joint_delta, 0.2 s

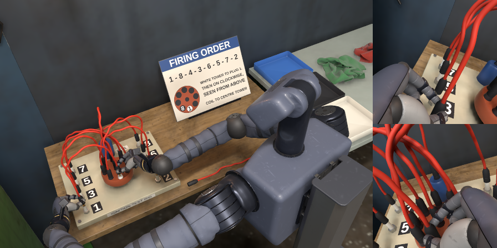R joints 64 -16 -90 67 3 -67 148, 576 283 147, 40 71 -58, 87 -49 0, 4, tips 15 34 124, 16 61 125, 7 45 62, -10 44 55, -22 42 50. L joints 37 76 -59 73 162 -32 -25, 568 463 120, 26 -78 -57, -95 -31 -1, 4, tips 17 -33 124, 16 -59 126, 7 -45 62, -10 -43 55, -22 -42 51. Torso joints 681. Base. Camera -308 571 1218, 59 -41 -70, -62 -78 -6

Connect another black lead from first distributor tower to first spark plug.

R493496494490492507506496t503518494i503482493m500501499r500500499l500500500 L467487537489487496498496t503479492i504522491m500499499r500500500l501500500 B500500500
